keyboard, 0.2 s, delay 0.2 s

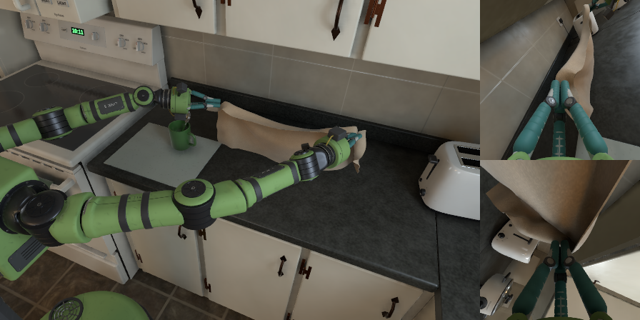R 337 542 722, 75 10 66, -54 -49 69, 4. L -67 548 901, 99 12 6, 4 14 -99, 3. Camera 774, 1 66 75, 100 -2 0

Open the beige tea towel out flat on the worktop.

R> a3 f12 s8 x4 L> a2 f6 s5 j3 x3
